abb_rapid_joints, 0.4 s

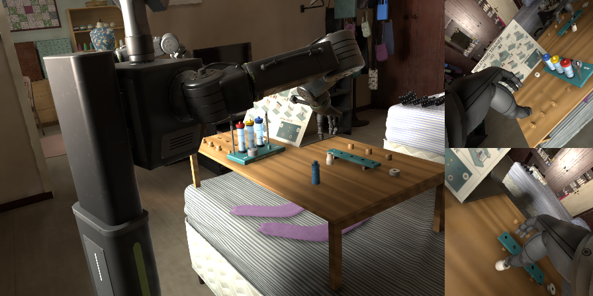R joints 103 33 -121 91 62 -50 77, 623 -148 316, 0 0 -100, 100 -4 0, 50, tips 13 8 105, 20 71 105, 5 71 105, -9 34 56, -18 33 49. L joints 129 78 -114 116 94 -63 14, 479 305 482, 1 0 -100, -91 42 -1, 44, tips 12 -11 105, 20 -67 105, 5 -67 105, -8 -34 55, -18 -33 50. Torso joints 675. Base. Camera -429 -802 698, 63 71 -31, 72 -68 -10
T_ROB_R: MoveAbsJ [103.1,32.6,-121.3,91.0,61.7,-50.4,77.3], vmax, fine, tool0;
T_ROB_R: g_MoveTo 49.8;
T_ROB_R: Set_thumb [12.9,8.4,104.8];
T_ROB_R: Set_index [20.3,70.6,105.4];
T_ROB_R: Set_middle [4.9,70.9,104.9];
T_ROB_R: Set_ring [-8.6,33.9,55.6];
T_ROB_R: Set_little [-18.4,33.5,49.2];
T_ROB_L: MoveAbsJ [128.9,78.5,-114.3,115.9,94.3,-62.7,13.5], vmax, fine, tool0;
T_ROB_L: g_MoveTo 43.7;
T_ROB_L: Set_thumb [12.5,-10.8,104.6];
T_ROB_L: Set_index [20.4,-66.9,105.4];
T_ROB_L: Set_middle [5.0,-67.2,105.4];
T_ROB_L: Set_ring [-8.0,-33.7,55.1];
T_ROB_L: Set_little [-17.8,-32.5,49.9];
Set_torso [675.0];
Set_base [0.0,0.0,0.0];

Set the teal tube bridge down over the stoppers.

T_ROB_R: MoveAbsJ [99.3,35.3,-123.6,83.6,59.6,-49.4,81.2], vmax, fine, tool0;
T_ROB_R: Set_thumb [13.0,8.1,104.8];
T_ROB_R: Set_index [20.3,70.8,105.4];
T_ROB_R: Set_middle [4.9,71.0,105.0];
T_ROB_R: Set_ring [-8.6,33.9,55.1];
T_ROB_R: Set_little [-18.2,33.6,49.1];
T_ROB_L: g_MoveTo 43.6;
T_ROB_L: Set_thumb [12.5,-10.9,104.6];
T_ROB_L: Set_index [20.4,-66.2,105.4];
T_ROB_L: Set_middle [5.0,-67.3,105.4];
T_ROB_L: Set_little [-17.5,-32.5,49.6];
